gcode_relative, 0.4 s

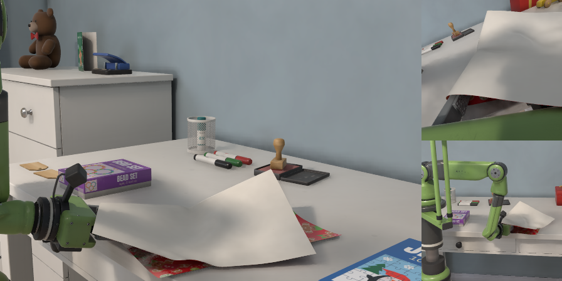R 368 -102 15, 80 55 -23, 55 -83 -5, 70. Camera 549 -886 306, -8 98 -19, 100 8 0

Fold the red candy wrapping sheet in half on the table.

G91 G1 X-2.5 Y2.2 Z0.8 A-0.1 B-0.1 C0.0 S70.4
